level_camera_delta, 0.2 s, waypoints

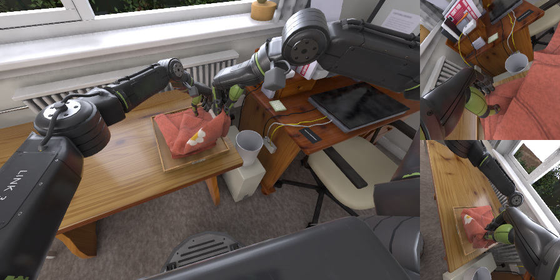R 37 290 333, -9 100 4, -91 -9 41, 0, tips 14 41 126, 22 54 127, 2 51 127, -13 47 122, -28 49 109. L -26 447 514, 1 100 0, -82 0 -58, 32, tips 15 -12 124, 21 -59 126, 4 -59 125, -13 -60 122, -28 -63 110. Base. Head -14 52. Camera 510, 0 78 62, 100 0 0

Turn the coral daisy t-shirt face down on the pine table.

R499500501500499500501t507549472i496471486m504485492r500501500l500501500 L500506500501499498493t500498500i500506500m500505500r500505500l500506500 B500500500 E497500
